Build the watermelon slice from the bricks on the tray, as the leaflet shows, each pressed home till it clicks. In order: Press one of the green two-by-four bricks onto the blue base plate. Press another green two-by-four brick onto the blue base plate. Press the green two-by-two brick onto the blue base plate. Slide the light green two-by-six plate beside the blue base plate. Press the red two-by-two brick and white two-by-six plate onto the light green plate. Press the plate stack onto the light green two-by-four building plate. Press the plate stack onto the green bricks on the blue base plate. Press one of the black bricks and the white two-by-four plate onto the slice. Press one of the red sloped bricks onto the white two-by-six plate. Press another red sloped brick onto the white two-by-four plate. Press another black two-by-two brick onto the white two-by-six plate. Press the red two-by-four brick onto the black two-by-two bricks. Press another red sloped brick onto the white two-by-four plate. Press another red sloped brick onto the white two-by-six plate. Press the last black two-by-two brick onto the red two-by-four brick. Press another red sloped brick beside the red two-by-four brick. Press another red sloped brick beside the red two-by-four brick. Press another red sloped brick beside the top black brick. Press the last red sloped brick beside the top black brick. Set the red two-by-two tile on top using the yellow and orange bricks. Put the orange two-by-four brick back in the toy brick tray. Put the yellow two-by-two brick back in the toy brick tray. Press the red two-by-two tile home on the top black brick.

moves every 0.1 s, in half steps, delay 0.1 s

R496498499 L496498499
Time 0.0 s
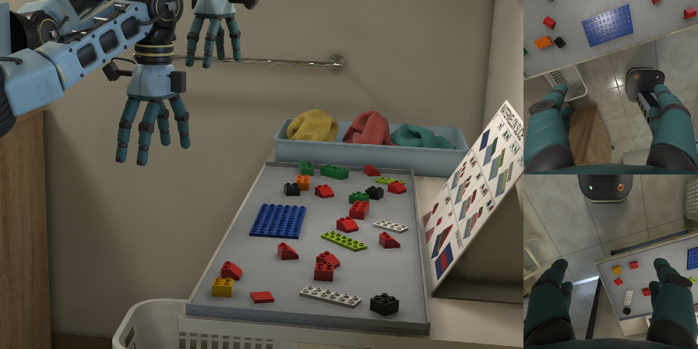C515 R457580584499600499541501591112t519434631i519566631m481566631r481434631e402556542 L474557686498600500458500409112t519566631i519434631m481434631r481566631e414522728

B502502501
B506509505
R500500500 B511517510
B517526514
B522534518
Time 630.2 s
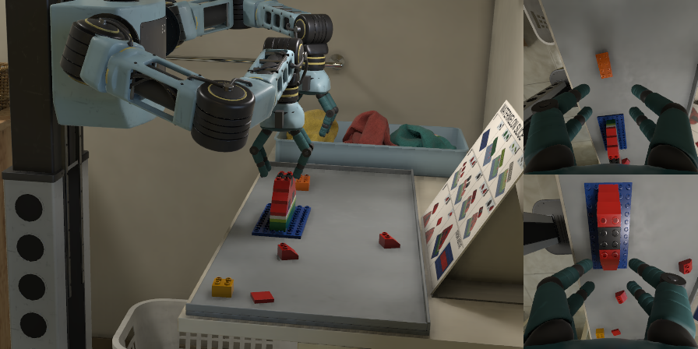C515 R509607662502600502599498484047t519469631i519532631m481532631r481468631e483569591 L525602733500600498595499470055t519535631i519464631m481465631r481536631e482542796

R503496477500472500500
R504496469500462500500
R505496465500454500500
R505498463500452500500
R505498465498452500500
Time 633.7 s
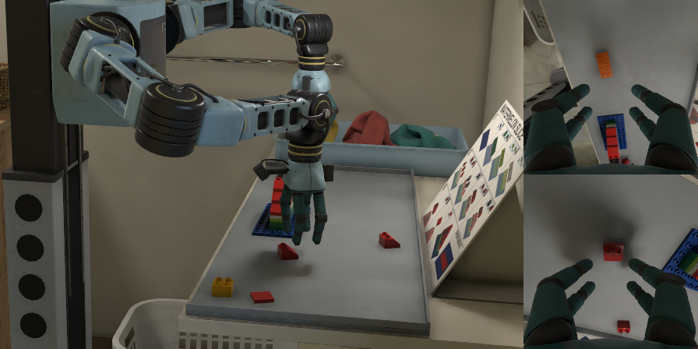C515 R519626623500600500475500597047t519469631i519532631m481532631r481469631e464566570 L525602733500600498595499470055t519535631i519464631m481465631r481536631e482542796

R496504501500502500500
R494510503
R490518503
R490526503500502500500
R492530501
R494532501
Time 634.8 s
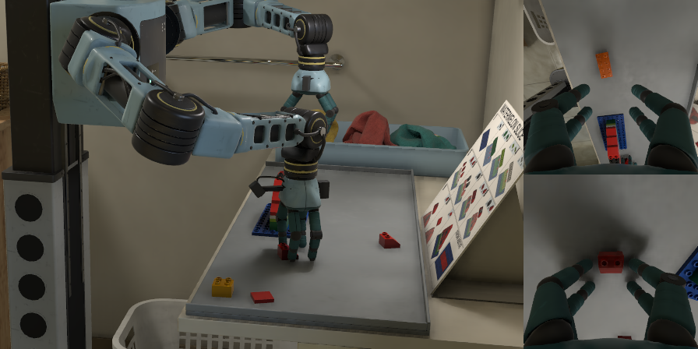C515 R517634624500600500477500597047t519469631i519532631m481532631r481469631e464570570 L525602733500600498595499470055t519535631i519464631m481465631r481536631e482542796

hold
Rt500505500i500495500m500495500r500505500
hold
Ri500495500m500495500r500505500
Rt500505500i500495500m500495500r500505500
Ri500495500m500495500r500505500
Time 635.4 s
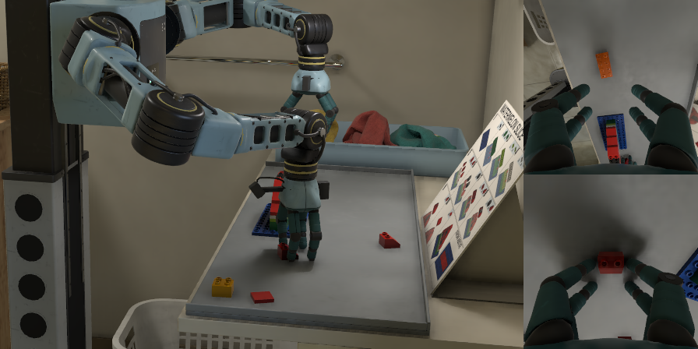C515 R517634624500600500477500597039t519473631i519528631m481528631r481473631e464570570 L525602733500600498595499470055t519535631i519464631m481465631r481536631e482542796

Rt500504500i500495500m500495500r500505500
Rt500504500i500495500m500495500r500505500
Rt500504500i500495500m500495500r500505500
Rt500499500i500499500m500495500r500505500
Rt500499500m500495500r500505500
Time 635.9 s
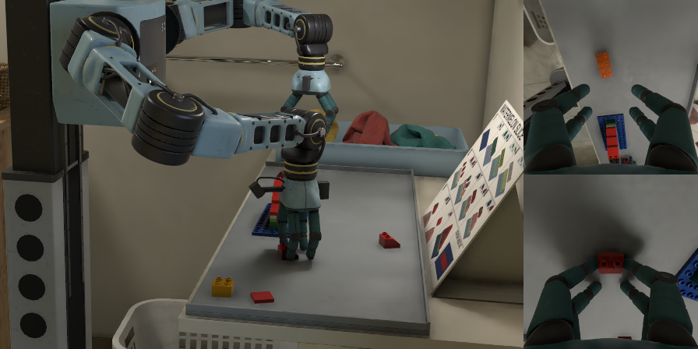C515 R517634624500600500477500597029t519478631i519523631m481521631r481479631e464570570 L525602733500600498595499470055t519535631i519464631m481465631r481536631e482542796

Rm500495500r500505500
R498500500m500495500r500505500
Rm500495500r500505500
Rm500495500r500505500
Rm500495500r500505500
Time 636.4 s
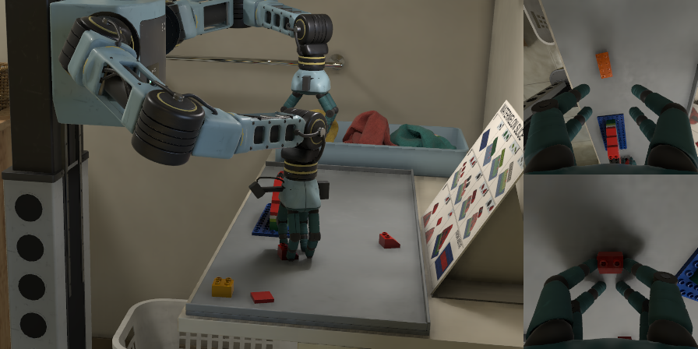C515 R517634624500600500477500597030t519476631i519523631m481514631r481486631e464570570 L525602733500600498595499470055t519535631i519464631m481465631r481536631e482542796

Rm500495500r500505500
Rm500495500r500505500
R498498500m500495500r500505500
R498494500t500501500i500498500m500499500r500501500
R498490500t500504499i500494498m500496498r500504498
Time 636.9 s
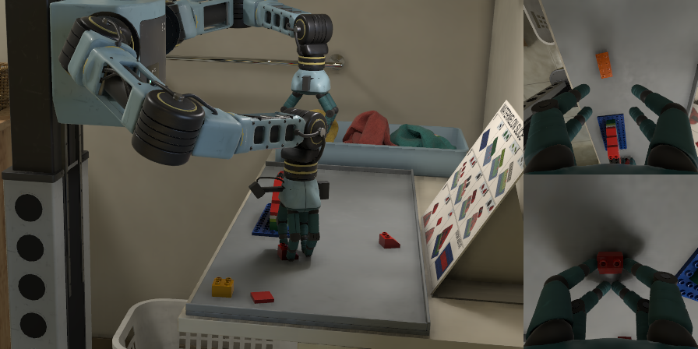C515 R517634624500600500477500597030t519476631i519523631m481508631r481493631e464570570 L525602733500600498595499470055t519535631i519464631m481465631r481536631e482542796

R498488500
R498484500t500504499i500493498m500495498r500505498
R498480500i500494499m500496498r500504498
R500476500e506486497
R498472500
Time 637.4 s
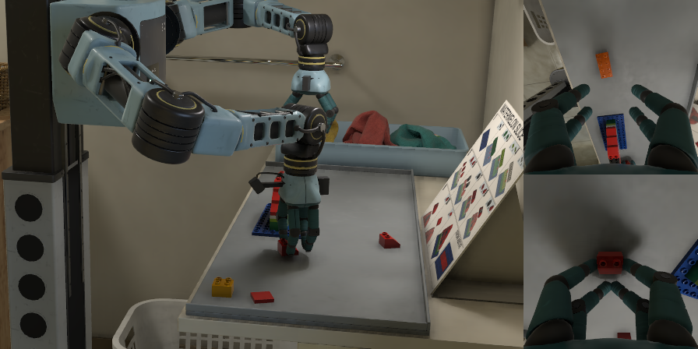C515 R517632624500600500477500597028t519477631i519521631m481507631r481494631e464569570 L525602733500600498595499470055t519535631i519464631m481465631r481536631e482542796

R498470498
R498470498
R498476498
R498484500
hold
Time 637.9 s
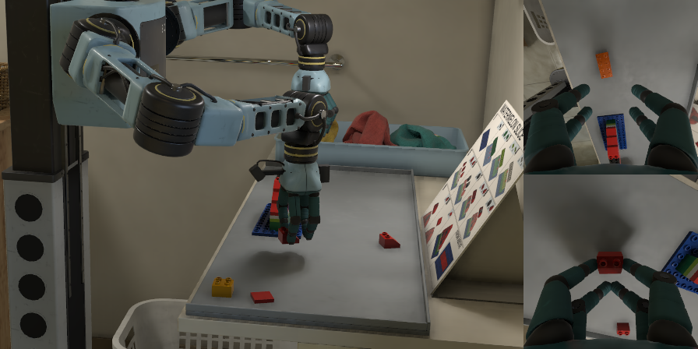C515 R517626624500600500477500597028t519477631i519521631m481507630r481494631e464566569 L525602733500600498595499470055t519535631i519464631m481465631r481536631e482542796

hold
hold
R498496500t500506499i500490497m500493497r500507497
R498494500t500515495i500477491m500480489r500520489
R498490500t500525489i500464480m500468477r500532477
R498490500t500529486i500458475m500464471r500536471
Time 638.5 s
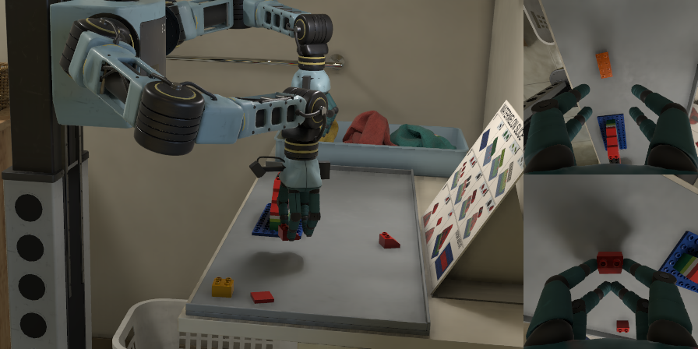C515 R517625624500600500477500597027t519478631i519521631m481506630r481495630e464566569 L525602733500600498595499470055t519535631i519464631m481465631r481536631e482542796

R498492500i500458474m500464471
hold
hold
hold
Rt500526490m500480488r500520487
Rm500509500r500492500
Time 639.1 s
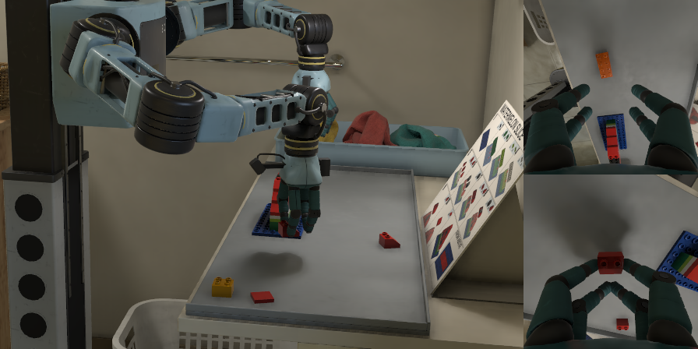C515 R517624624500600500477500597025t519480630i519520631m481505630r481495630e464565569 L525602733500600498595499470055t519535631i519464631m481465631r481536631e482542796

Rm500509501r500491501
Rt500526489m500510501r500490501
Rm500512502r500489502
Rm500512502r500489502
Rm500512501r500489501
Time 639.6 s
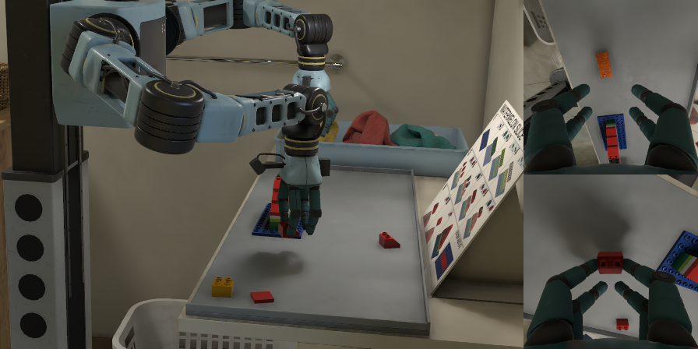C515 R517624624500600500477500597025t519479631i519520631m481515631r481486631e464565569 L525602733500600498595499470055t519535631i519464631m481465631r481536631e482542796

Rm500511500r500489500
hold
hold
hold
hold
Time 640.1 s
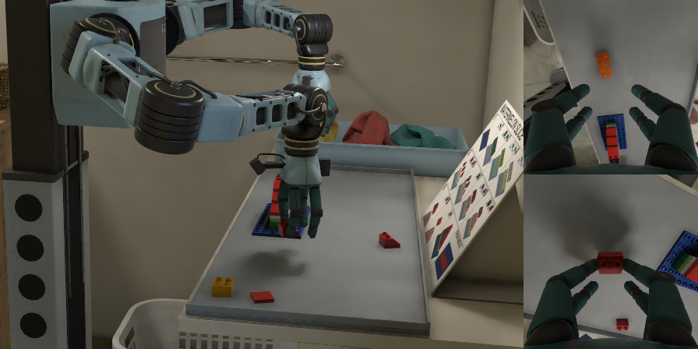C515 R517624624500600500477500597025t519479631i519520631m481529631r481472631e464565569 L525602733500600498595499470055t519535631i519464631m481465631r481536631e482542796

R497488506500508500500
R496474515500516500500
R493456527500528500500
R492444533500538500500
R491444540500544500500
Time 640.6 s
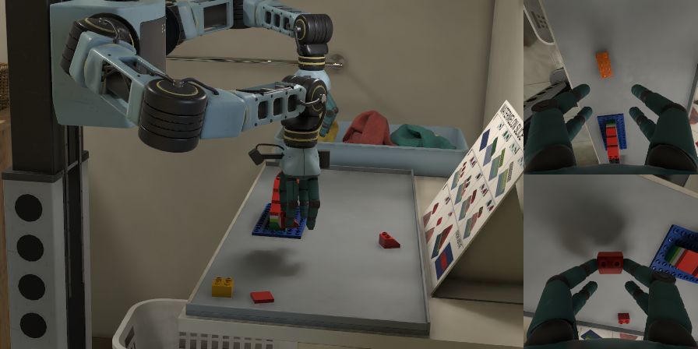C515 R517619627500600500487500599025t519479631i519520631m481529631r481472631e465565570 L525602732500600498595499470055t519535631i519464631m481465631r481536631e482542796

R491450540500548500500
R493462537500548500500
R493470535500548500500
R492478531500548500500
R492482531500548500500
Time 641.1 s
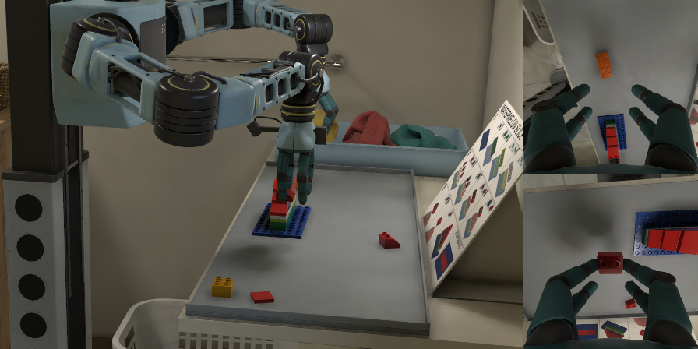C515 R515610635500600500521501598025t519479631i519520631m481529631r481472631e470563573 L525602733500600498595499470055t519535631i519464631m481465631r481536631e482542796

R492482531502548500500
R492482531502548500500e518494518
R492482531502548500500
R494482531500546500500
R494484531500546500500
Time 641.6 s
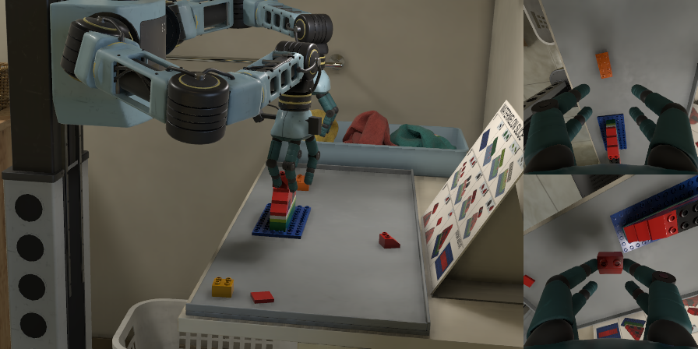C515 R514606641500600500554500584025t519479631i519520631m481529631r481472631e474563577 L525602733500600498595499470055t519535631i519464631m481465631r481536631e482542796

R492484531500546500500
R492488531502548500500
R492490533502548500500
R492494533502548500500
R493496535500548500500
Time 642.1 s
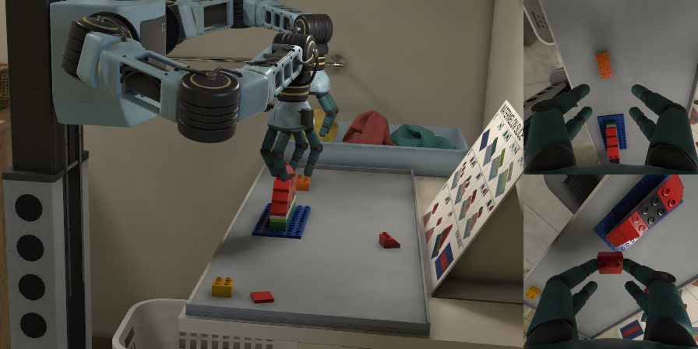C515 R513604648500600500579500561025t519479631i519520631m481529631r481472631e478563581 L525602733500600498595499470055t519535631i519464631m481465631r481536631e482542796

R491498536500548500500
R490498534500548500500
R490498534502548500500
R492496533502548500500e517490522
R492496533502548500500e519478522
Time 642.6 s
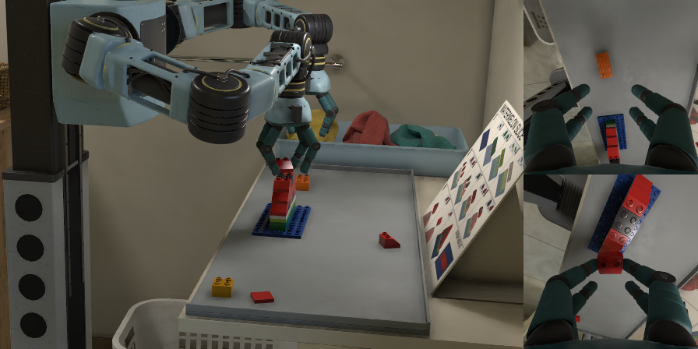C515 R511603656500600500595500530025t519479631i519520631m481529631r481472631e482565587 L525602733500600498595499470055t519535631i519464631m481465631r481536631e482542796

R492498533500548500500
R492504533500546500500
R492510533500546500500
R494516529502540498500
R493520521502530498500
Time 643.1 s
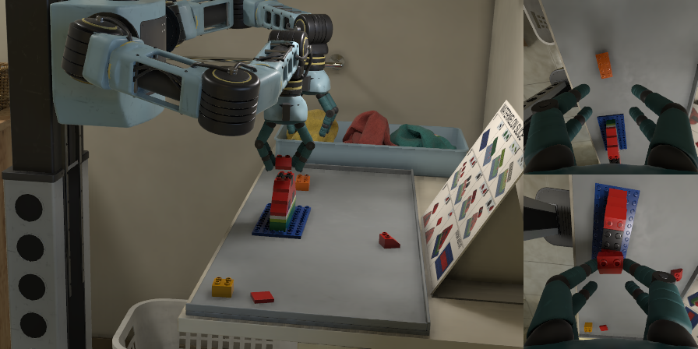C515 R510604663500600500600500496025t519479631i519520631m481529631r481472631e485563592 L525602733500600498595499470055t519535631i519464631m481465631r481536631e482542796

R494516513502518498500
R495508505500508500500
hold
R498500498
hold
hold
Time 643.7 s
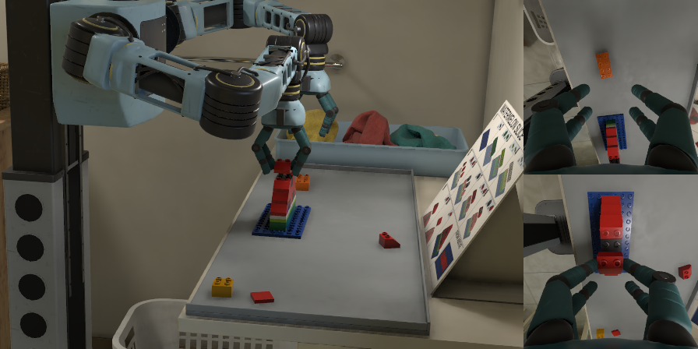C515 R509607666500600501599500485025t519479631i519520631m481529631r481472631e486565594 L525602733500600498595499470055t519535631i519464631m481465631r481536631e482542796

hold
R500502498
R502504498502500500500
R501506496
R499506496
R498506498
R498506498
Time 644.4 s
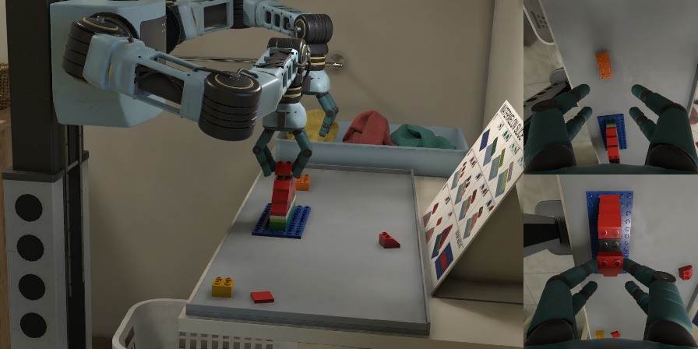C515 R510608665500600501599500485025t519479631i519520631m481529631r481472631e485565594 L525602733500600498595499470055t519535631i519464631m481465631r481536631e482542796

hold
hold
hold
R498500500
hold
hold
R498500498
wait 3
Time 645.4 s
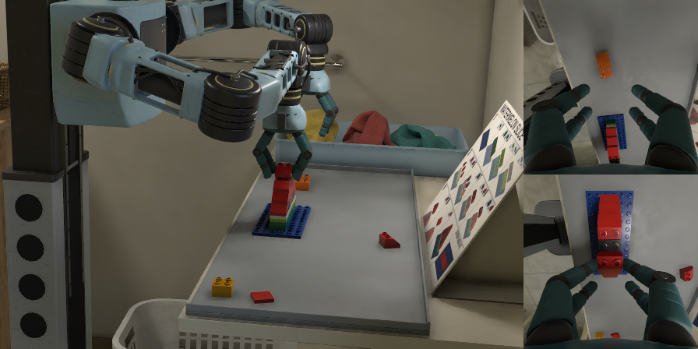C515 R510609666500600501599500485025t519479631i519520631m481529631r481472631e485566594 L525602733500600498595499470055t519535631i519464631m481465631r481536631e482542796

hold
hold
hold
R496500499
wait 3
R498500498
R498502498
hold
R498504498
R498504498
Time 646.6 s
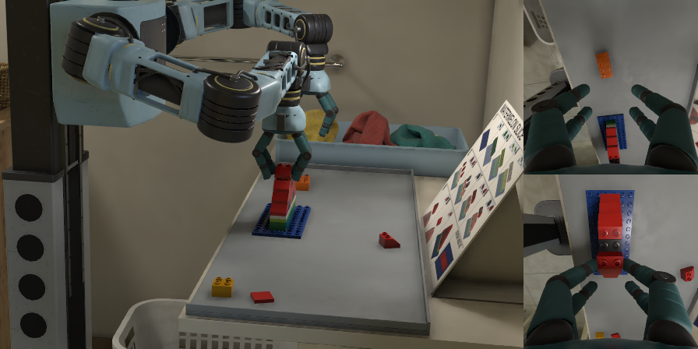C515 R510609665500600501599500485025t519479631i519520631m481529631r481472631e485566593 L525602733500600498595499470055t519535631i519464631m481465631r481536631e482542796

R498504498
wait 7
R498506498
R498508498
R498510498
R498512498
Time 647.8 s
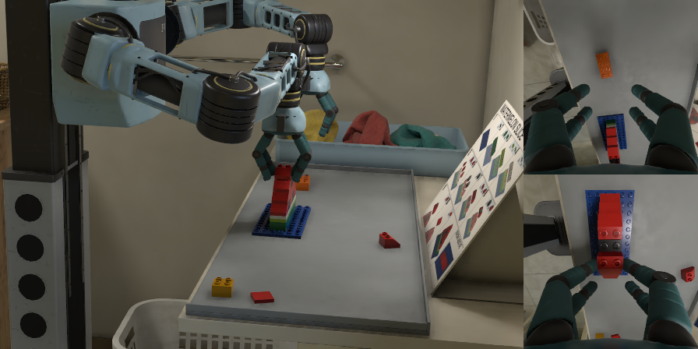C515 R510610665500600502599500485025t519479631i519520631m481529631r481472631e485566593 L525602733500600498595499470055t519535631i519464631m481465631r481536631e482542796

R498514498
R498514498
R498514498
R498516500
R498518500
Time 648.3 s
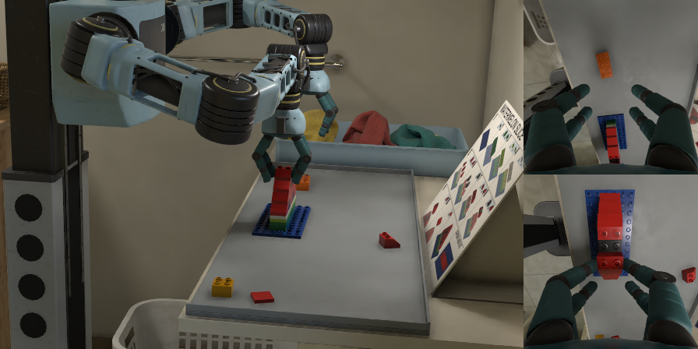C515 R510611665501600502599500485024t519479631i519520631m481529631r481472631e485567593 L525602733500600498595499470055t519535631i519464631m481465631r481536631e482542796

R498520500498502500500
hold
hold
hold
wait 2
R498514498t500514496i500477491m500504500r500495500e503496504
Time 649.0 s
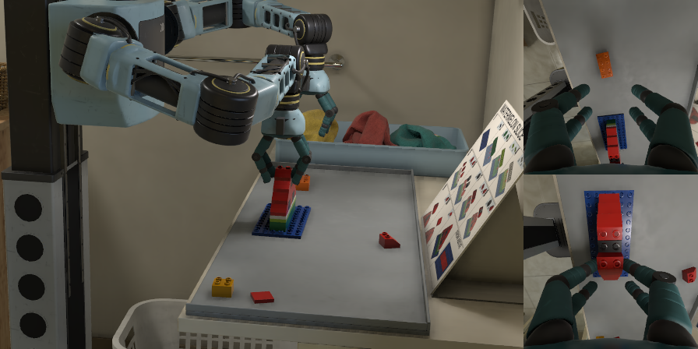C515 R510611665501600503599499484024t518479630i519520631m481529631r481472631e485567593 L525602733500600498595499470055t519535631i519464631m481465631r481536631e482542796

R498508498t500501500i500501500m500499500r500499500
R498504498t500498500i500502500m500502500r500498500
R498500498t500496500i500504500m500503500r500497500
Rt500490500i500510500m500506500r500495500
R498494498t500490500i500511500m500502500r500498500
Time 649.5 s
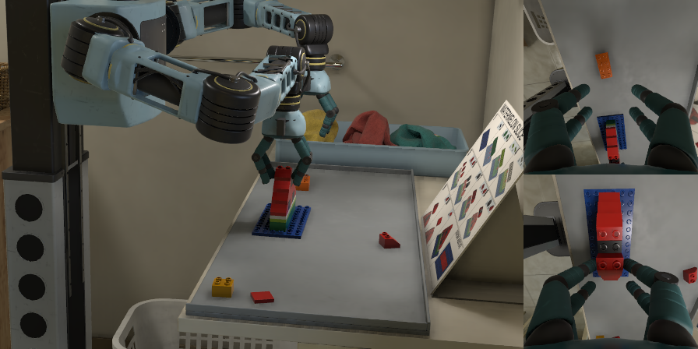C515 R510611665500600502599500484031t518476631i519523631m481531631r481469631e485566593 L525602733500600498595499470055t519535631i519464631m481465631r481536631e482542796

R498494498i500508500
R498494500t500498500m500498500
R498484500i500501500
R498472500
R498460500
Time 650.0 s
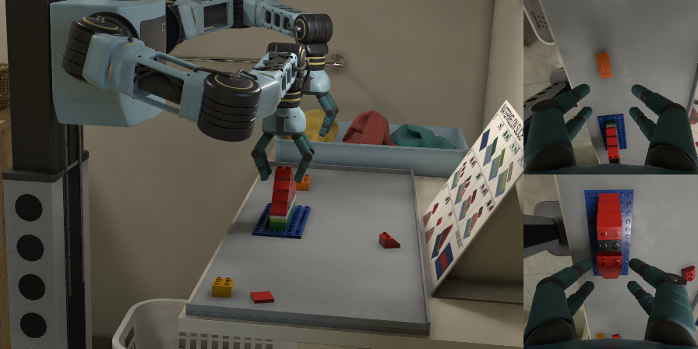C515 R510609666500600501599500484048t518468631i519532631m481532631r481467631e485565593 L525602733500600498595499470055t519535631i519464631m481465631r481536631e482542796

R498454498
R498464498
R498480498
hold
hold
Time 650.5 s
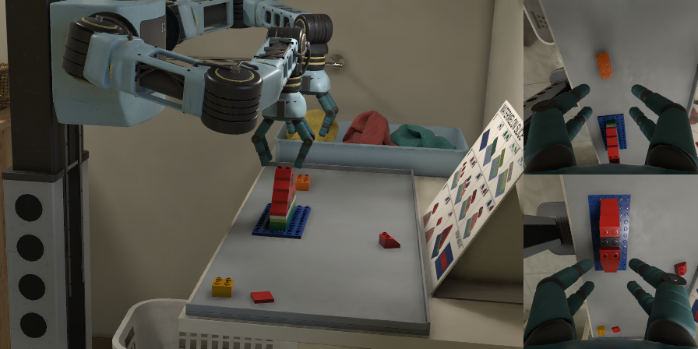C515 R510603666501600501599500484048t518468631i519532631m481532631r481467631e486562594 L525602733500600498595499470055t519535631i519464631m481465631r481536631e482542796

hold
R505498493500506500500t500501500i500499500m500498499r500502499
R515498488500514500500t500504500i500493499m500492499r500507499
R528498480500528500500t500501500i500499500m500499500r500501500
R539500475500538500500
R549500471500544500500
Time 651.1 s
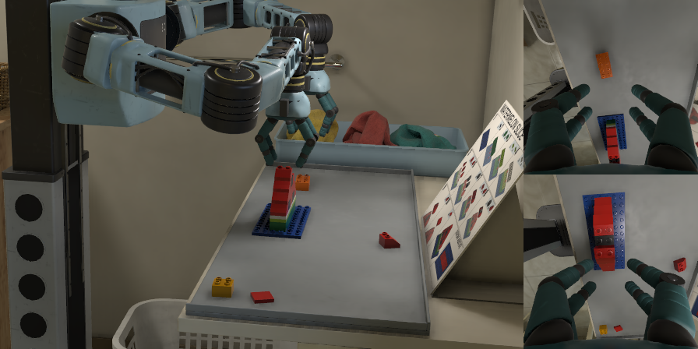C515 R512602664500600501597500477042t518470631i519529631m481528631r481471631e486562593 L525602733500600498595499470055t519535631i519464631m481465631r481536631e482542796

R554502469500546500500r500499500
R558504466500546500500
R560506466500546498500
R562508464500546498500
R562510464500546498500
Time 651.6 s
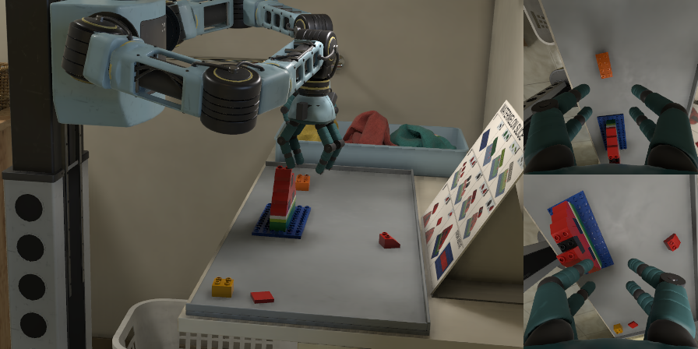C515 R524603658500600501585501447045t518469631i519531631m481531631r481469631e486562593 L525602733500600498595499470055t519535631i519464631m481465631r481536631e482542796

R562514464500548500500
R562518466500548500500
R560530466498546498500e508500513
R560540466498546498500
R558552466500546498500
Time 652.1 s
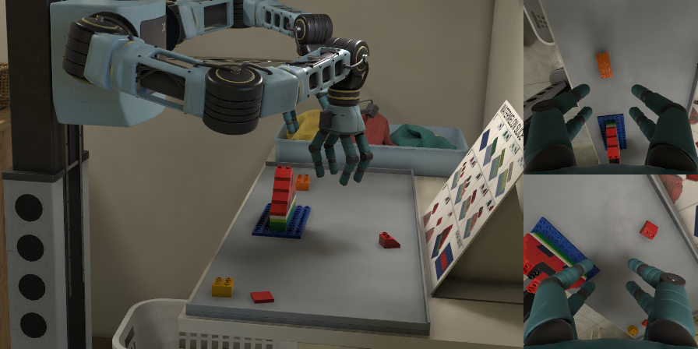C515 R537606651499600501562501422045t518469631i519531631m481531631r481469631e487563595 L525602733500600498595499470055t519535631i519464631m481465631r481536631e482542796

R558560466500546498500
R558568466500546498500
R556570468500546498500
R547562472500538498500
R534550479500530498500
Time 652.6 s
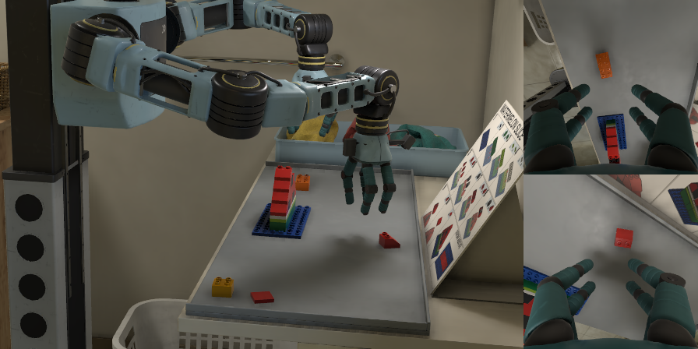C515 R550619645499600501533501406045t518469631i519531631m481531631r481469631e488566600 L525602733500600498595499470055t519535631i519464631m481465631r481536631e482542796

R519532487
hold
L498498498
hold
hold
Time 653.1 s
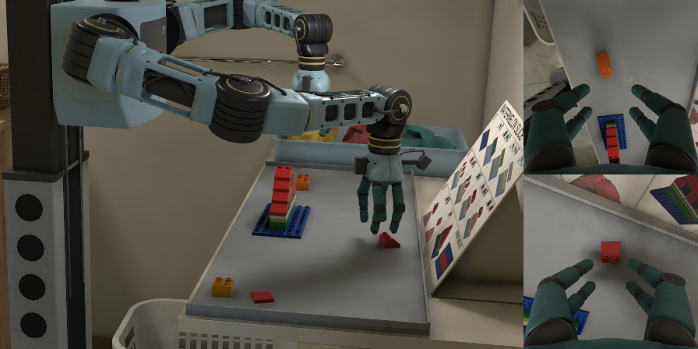C515 R555626642500600501520501402045t518469631i519531631m481531631r481469631e489568603 L525602733500600498595499470055t519535631i519464631m481465631r481536631e482542796

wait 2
R498504498
R500510498
R500520498
R500526498
R498532498
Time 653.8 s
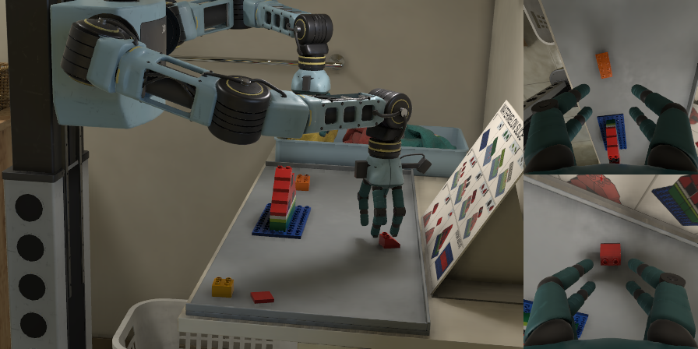C515 R555628642500600501520501402045t518469631i519531631m481531631r481469631e489569604 L525602733500600498595499470055t519535631i519464631m481465631r481536631e482542796

R498532498
R498528500
R498520500
hold
hold
